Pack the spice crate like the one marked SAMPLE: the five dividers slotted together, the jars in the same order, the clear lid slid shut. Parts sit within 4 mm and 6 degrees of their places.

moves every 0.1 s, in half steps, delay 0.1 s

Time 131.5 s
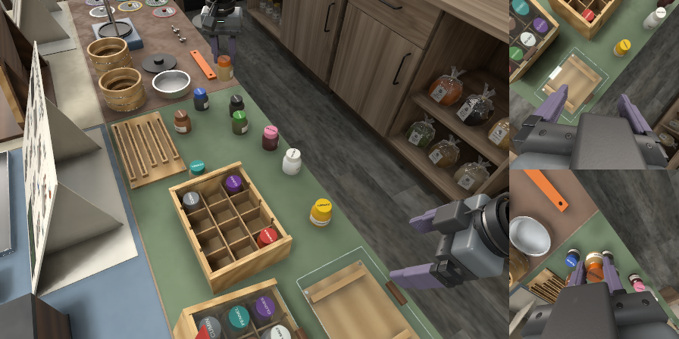C550 R484617433499600499600501495033e405517443 L560615299465591522553500585094e631534336

R503500434501504498500
R500500434500504500500
R500500434502504501500
R502500428502504501500
R503500418502504501500
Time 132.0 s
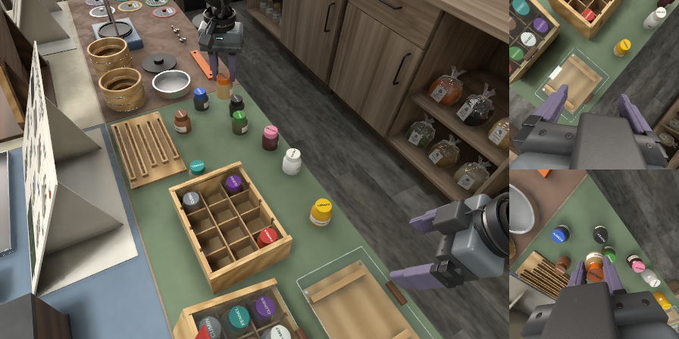C550 R485616414500600499600500491033e409525435 L560615299465591522553500585094e631534336

R502502410502506501500e531550431
R502502406502506501500
R504500404500504500500
R508500405500504500500e522512413
R505502405500506500500e515492395
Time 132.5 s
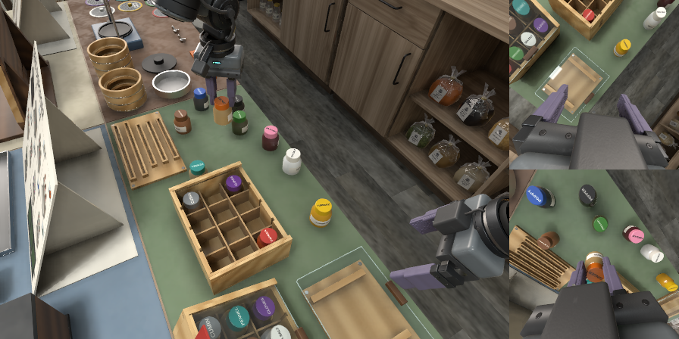C550 R485617391499600499599500487033e415534420 L560615299465591522553500585094e631534336

R503502401500506500500e511476395
R501502404500504500500e512466400
R501500407500504500500e516468414
R503500408500506500500
R506500408500506500500
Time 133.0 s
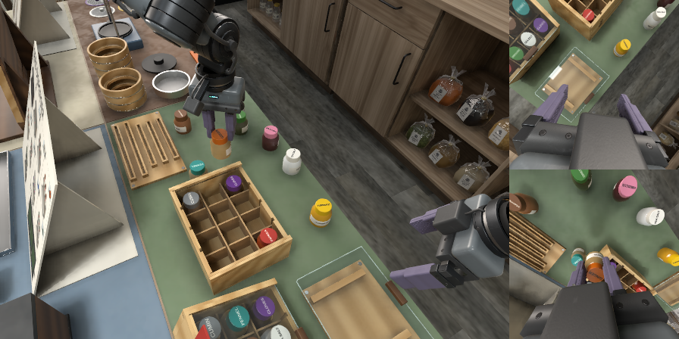C550 R486617365499600499598501482033e419528393 L560615299465591522553500585094e631535336

R507500407500506500500
R507498407500506500500e534484440
R505498405500504500500e533472435
R502498403497504500500
R501500404497506500500
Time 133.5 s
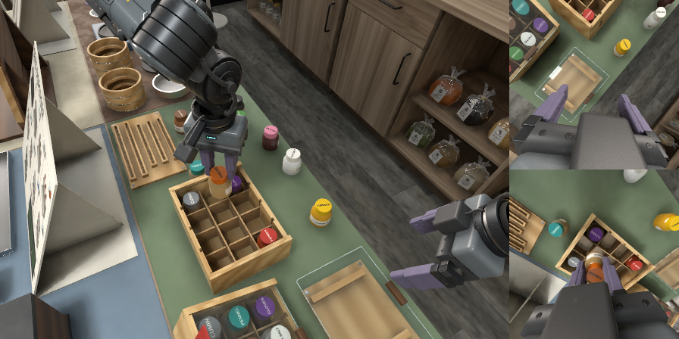C550 R488617336499600500597501477033e430524374 L560615299465591522553500585094e631535336

R501500407500506500500
R503500411500504500500
R503498418500504500500
R501504437500504500500
R499512462
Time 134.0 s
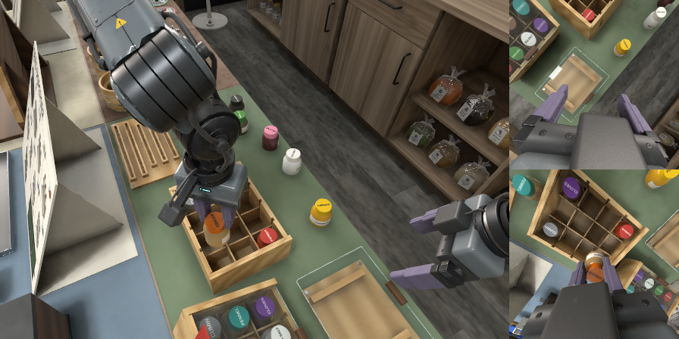C550 R488617314499600500596501472033e441521365 L560615299465591522553500585094e631535336

R501516483
R501510496497500500500
hold
hold
hold
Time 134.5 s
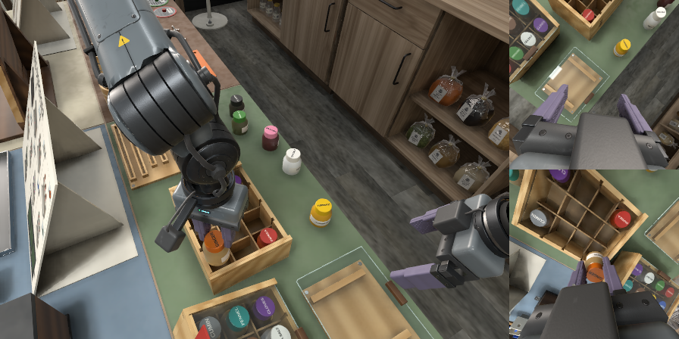C550 R488620309499600499596500471033e446521362 L560615299465591522553500585094e631535336

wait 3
R503500500
R508500499
R508502499502500501500
R504504501
R500504500
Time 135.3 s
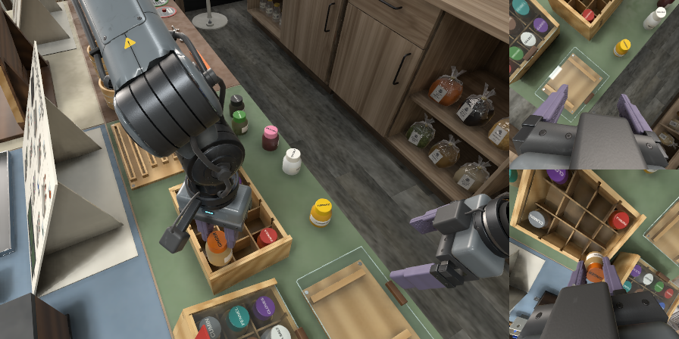C550 R490620308499600500596501471033e447522362 L560615299465591522553500585094e631535336

R499506502
R500508500
R501510498
R501510498
R500510500
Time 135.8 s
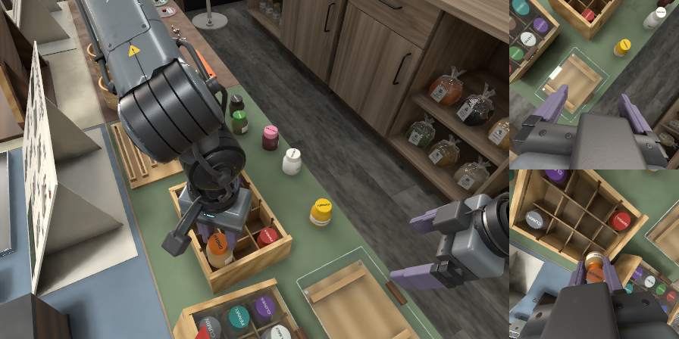C550 R490622309499600500596501471033e448522362 L560615299465591522553500585094e631535336

R500510500
R500510500
R500510500
R500510500
R500510500
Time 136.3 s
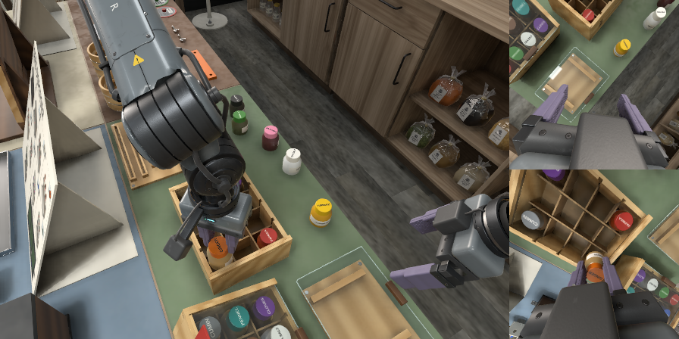C550 R489625309499600500596501471033e449523362 L560615299465591522553500585094e631535336

R500510500
R498510499
R497510500
R500510500
R502508501
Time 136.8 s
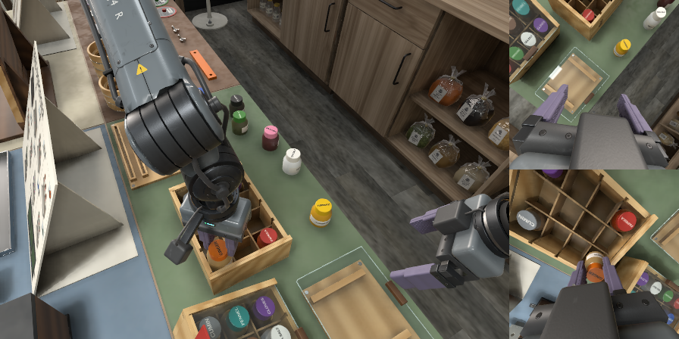C550 R489628309499600500596501471033e451525362 L560615299465591522553500585094e631535336

R500506500
R500506500
R501508498
R503508500
R501508498
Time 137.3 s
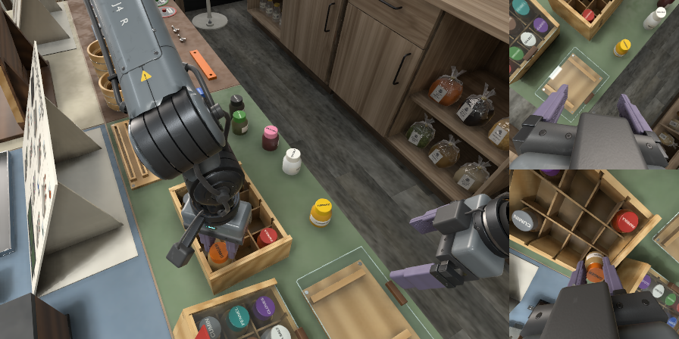C550 R489630309499600500596501472033e452525362 L560615299465591522553500585094e631535336

R501508498
R501508498
R500508500
R500508500
R500506500
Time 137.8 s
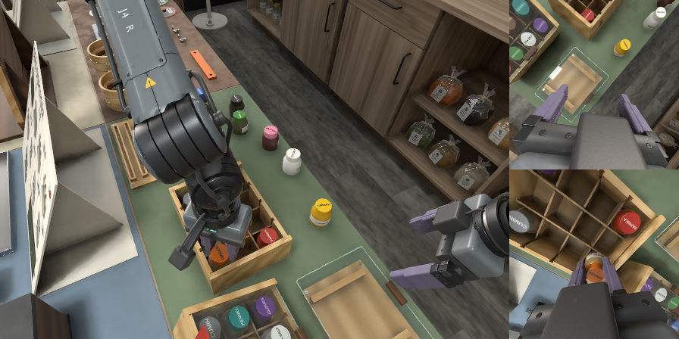C550 R489633309499600500596501471033e454526362 L560615299465591522553500585094e631535336

R500506500
R500508500
R500508500
R501510498
R501510498
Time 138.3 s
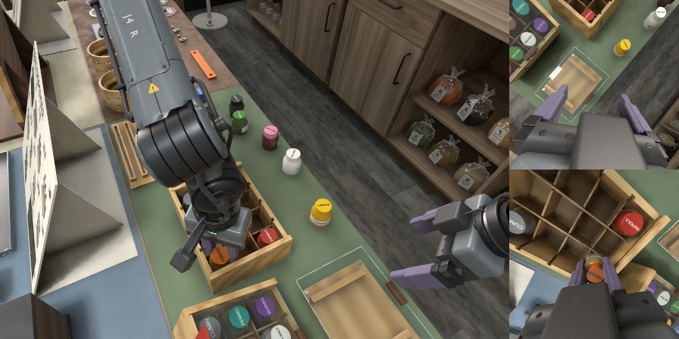C550 R490635309499600500596501471033e456527362 L560615299465591522553500585094e631535336

R501510498
R501508498
R500508500
R502506501
R500506500
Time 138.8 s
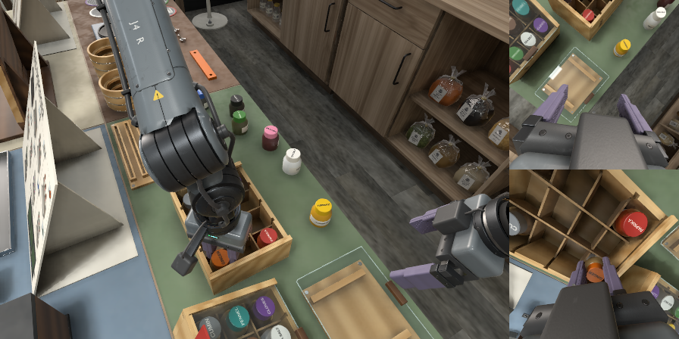C550 R490638309499600500596501471033e457528362 L560615299465591522553500585094e631535336

R500506500
R500506500
R500504500
R500504500
hold
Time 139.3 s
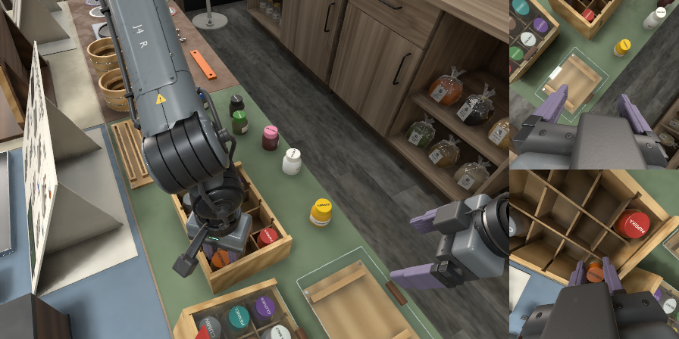C550 R490639309499600500596501471033e458529362 L560615299465591522553500585094e631535336

R500500500
hold
hold
hold
hold
hold
R500500500500500500514
R500500500500500500504
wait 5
R500480500
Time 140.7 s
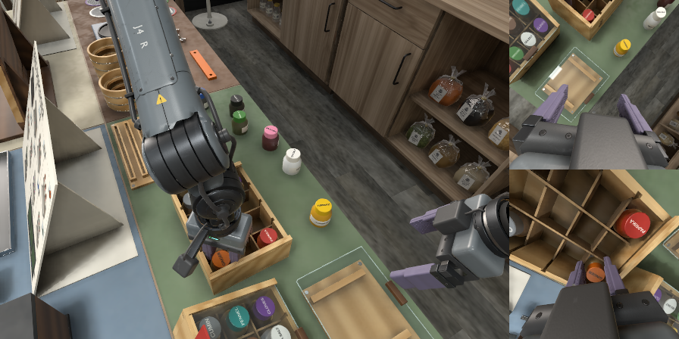C550 R490639309499600499596501471037e458529362 L560615299465591522553500585094e631535336

R502460504
R502446514497502500500
R507444531
R515464559500504500500
R526490584501508498500
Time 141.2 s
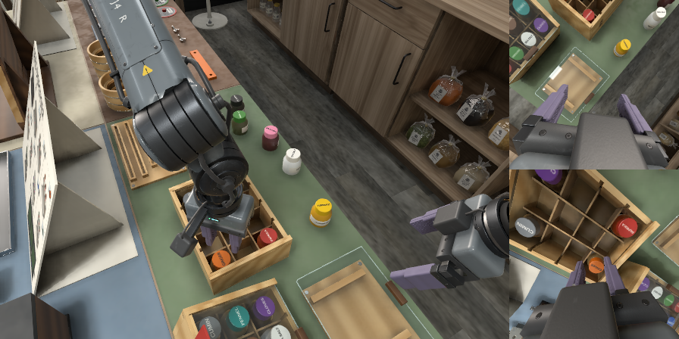C550 R491627314498600498595501470037e445526366 L560615299465591522553500585094e631535336

R531504597503510500500
R528506598502508501500
R526506594500508500500
R526506594501508498500
R529504593501508498500
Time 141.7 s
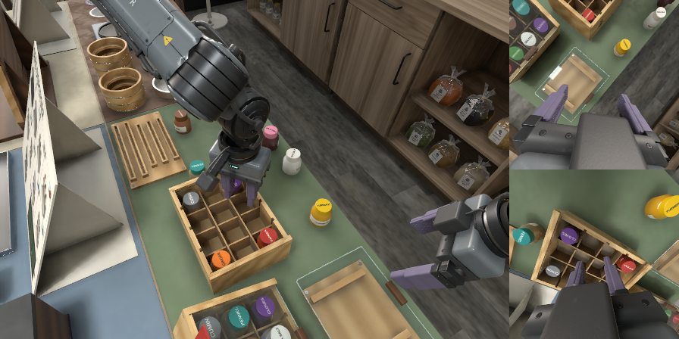C550 R498628339498600498593501462037e437533377 L560615299465591522553500585094e631535336

R533502591500508500500
R532502596500508500500
R529502596500508500500
R526502596502508501500
R526504594502508501500
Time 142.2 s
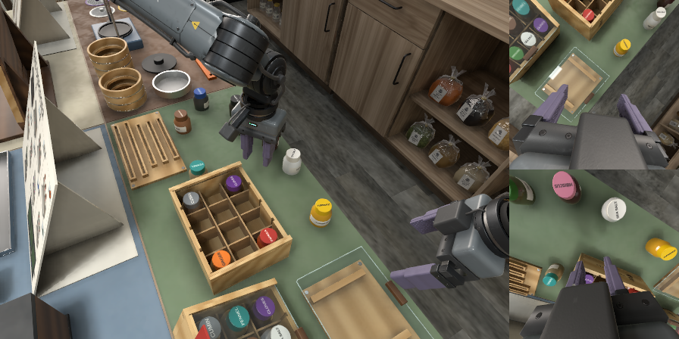C550 R507628365498600498589501455037e436540387 L560615299465591522553500585094e631535336

R527504592500508500500
R526504591500508500500
R520508582501508498500
R517516566501506498500
R509526537e504508511
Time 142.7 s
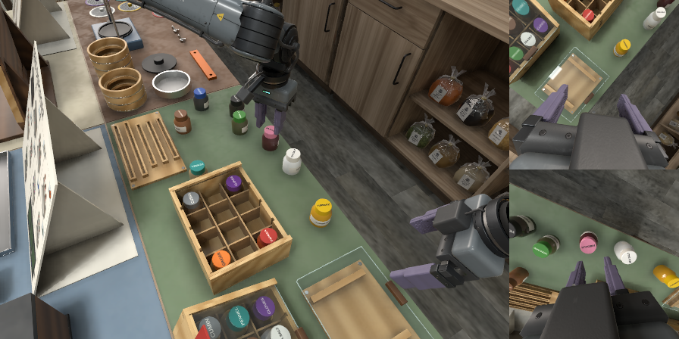C550 R513629387499600499586501449037e437545395 L560615299465591522553500585094e631535336

R504530511
R501520498500500500500
hold
hold
hold
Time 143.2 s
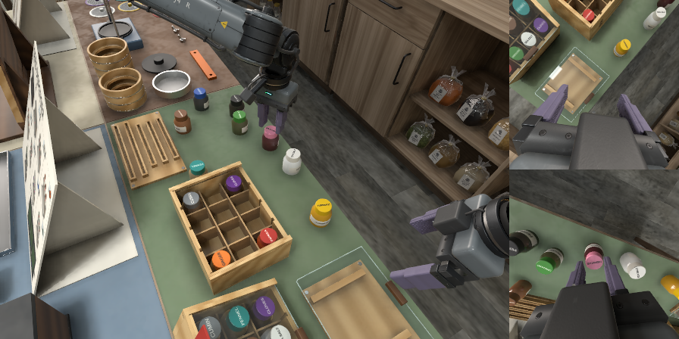C550 R514635392498600499585501448037e438546397 L560615299465591522553500585094e631535336

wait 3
R499502502500500500507
R500506503
R502510501
R501512498
R500514500
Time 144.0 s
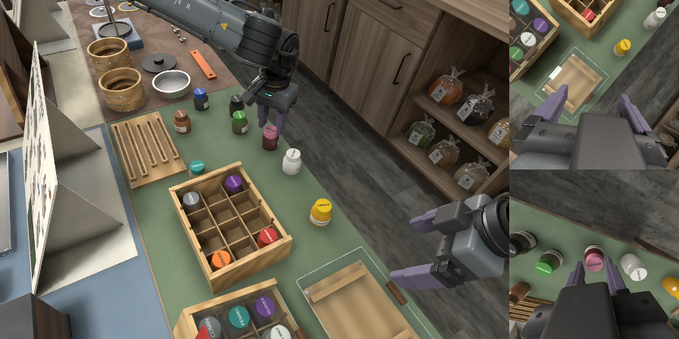C550 R515637392498600499585501448044e438546397 L560615299465591522553500585094e631535336

R499516502
R502516501
R501512498
R500506500
hold
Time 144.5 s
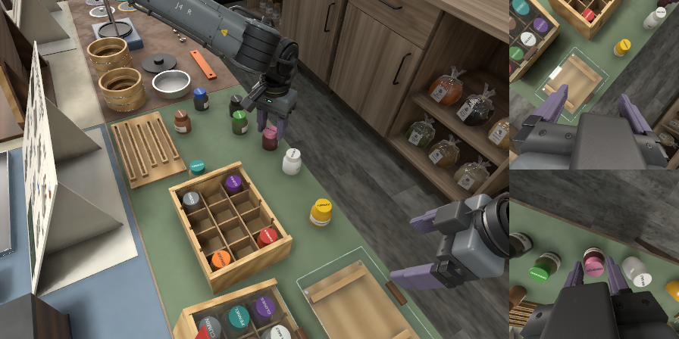C550 R515640392498600499585501448044e438546397 L560615299465591522553500585094e631535336

hold
hold
R500500500500498500460
R500500500500498500460
R500500500500500500460
hold
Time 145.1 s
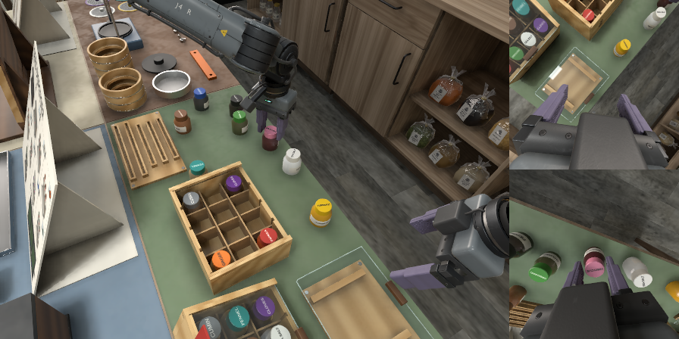C550 R514640392498600499586501449044e438546396 L560615299465591522553500585094e631535336

R500500500500500500466
hold
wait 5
R500482500
R500460500
R502440501
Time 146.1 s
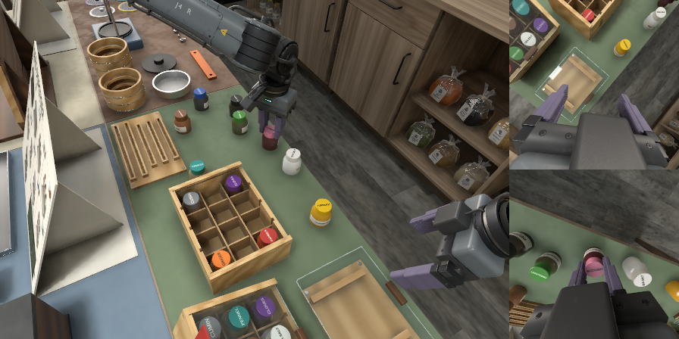C550 R515637392499600499586501449033e437546397 L560615299465591522553500585094e631535336

R500428500e505500494
R496422489502504501500e509482456
R486426472502506501500e506460421
R472452445500510503500e488440415
R457482428500516503500e471426427
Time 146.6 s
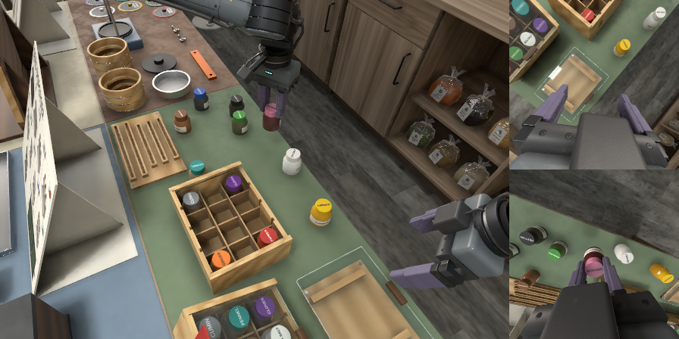C550 R514619390499600499585500447033e438542389 L560615299465591522553500585094e631534336

R451496419502520501500e463422443
R451500416501520498500e462438471
R452498415501520498500
R453498418500520500500
R453496418497518500500
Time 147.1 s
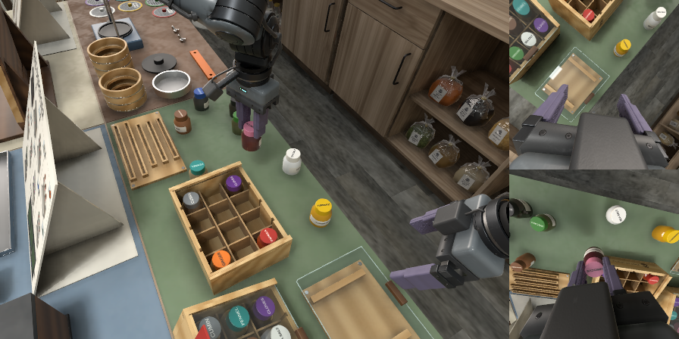C550 R501617368498600500574501433033e429525377 L560615299465591522553500585094e631534336

R453498420497518500500
R453498420500520500500
R454500419500520500500
R453500418500518500500
R453500420500518500500
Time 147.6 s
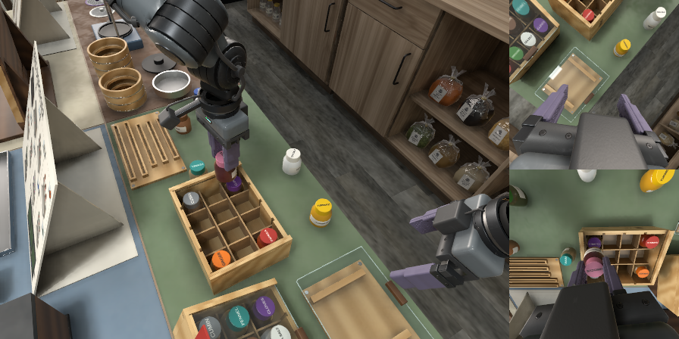C550 R486617343498600500559501419033e425519376 L560615299465591522553500585094e631534336

R457500428497518500500e502484484
R464502439497516500500
R476508459500510500500
R489514479500504500500
R496510492
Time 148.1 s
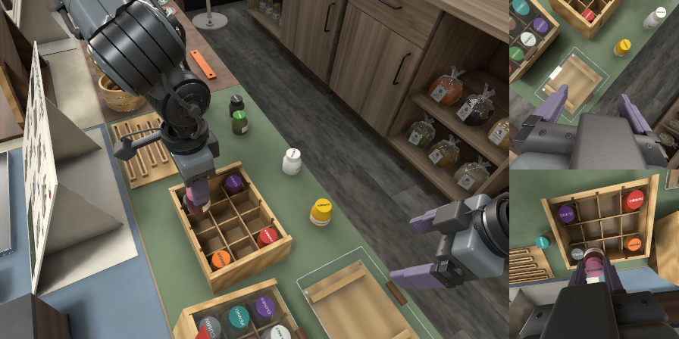C550 R476618327498600500548501412033e426516373 L560615299465591522553500585094e631535336

hold
hold
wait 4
R499502502
hold
R499504502
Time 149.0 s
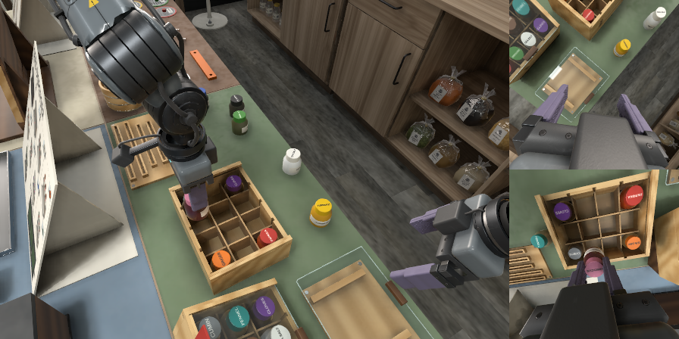C550 R476619326498600500548501412033e426517373 L560615299465591522553500585094e631535336

R500506503
R502506501
R501506498
R501508498
R500510500
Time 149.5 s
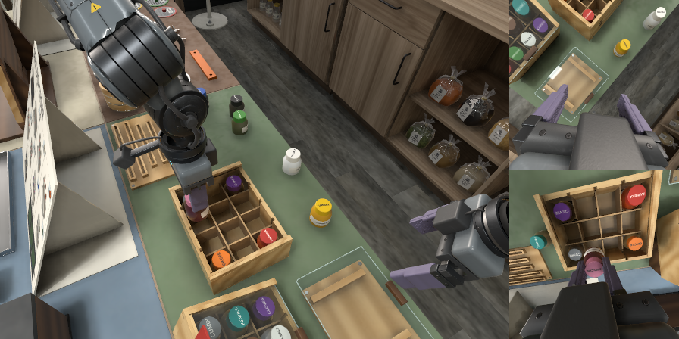C550 R476621327498600500548501412033e427518373 L560615299465591522553500585094e631535336

R499510502
R500510500
R500510500
R502510501
R502510501
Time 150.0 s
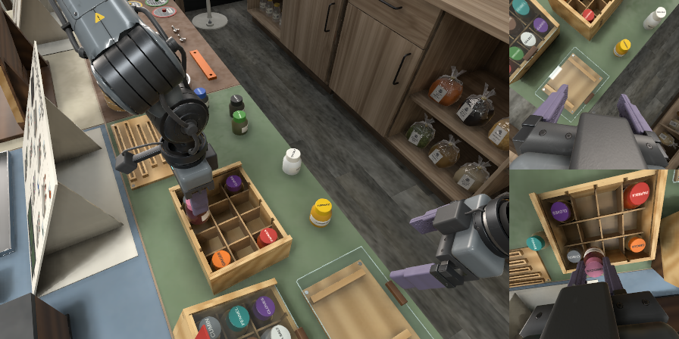C550 R476624327498600500548501412033e428519373 L560615299465591522553500585094e631535336

R500510500
R498512499
R500512500
R502510501
R500508500
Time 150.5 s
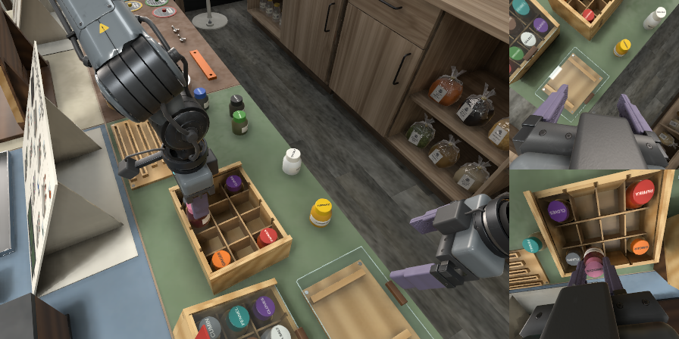C550 R476627327498600500548501412033e429521373 L560615299465591522553500585094e631535336

R498508499
R498510499
R500508500
R502506501
R500508500
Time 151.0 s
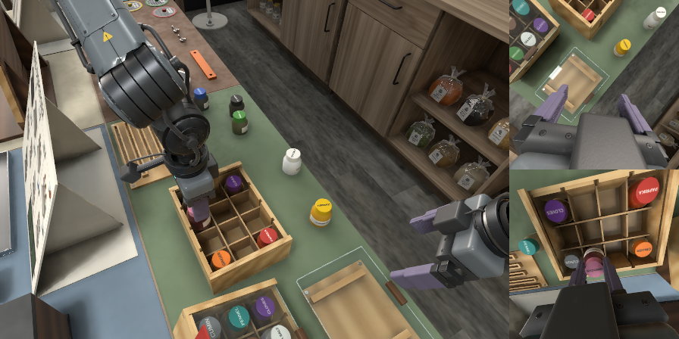C550 R476629327498600500548501412033e430522373 L560615299465591522553500585094e631535336

R500508500
R500508500
R500510500
R500510500
R500510500
